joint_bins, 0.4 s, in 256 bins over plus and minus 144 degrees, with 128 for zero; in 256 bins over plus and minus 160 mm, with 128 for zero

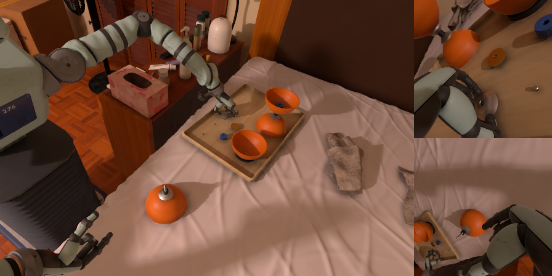R joints 78 56 -30 99 -99 82 -66, 600 -52 203, 0 100 0, 18 0 -98, 45, tips 13 0 105, 13 78 106, 5 37 63. L joints 56 105 -62 86 96 -33 40, 558 593 0, 0 0 -100, -94 -34 0, 23, tips 13 -15 90, 14 -64 91, 5 -37 60. Torso joints 80. Base. Camera 837 -127 687, -29 61 -74, 85 52 9

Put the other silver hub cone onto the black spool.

128 128 128 128 128 128 128 143 128 128 128 128 128 128 128 128 128 129 128 129 128 129 125 128 25 128 127 128 128 129 128 128 128 126 128 128 128 128
